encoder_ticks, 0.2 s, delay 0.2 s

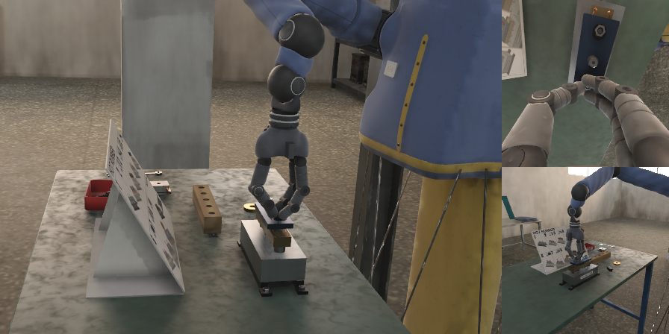R joints 111 -7 -110 94 -66 18 16, 639 276 157, 0 0 -100, -100 7 0, 0, tips 0 -12 176, 15 3 175, -15 8 177. Torso joints 724. Base. Camera 1184 1355 604, -39 -88 -29, -92 39 5
3310,1968,796,3122,1301,2257,2229,0,0,-12,176,15,3,175,-15,8,177,724,0,0,2048

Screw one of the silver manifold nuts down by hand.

3259,1983,853,3116,1227,2217,2741,0,0,-8,175,15,4,176,-15,7,176,724,0,0,2048
